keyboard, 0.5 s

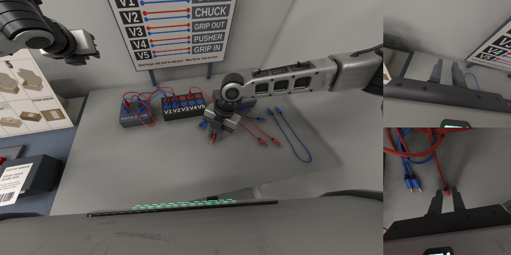R 88 437 242, -11 98 -18, 85 0 -53, 23. L -330 224 426, -18 64 74, 97 0 23, 23. Base. Head -3 57. Camera 462, 0 84 54, 100 0 0

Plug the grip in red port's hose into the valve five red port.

R> x23
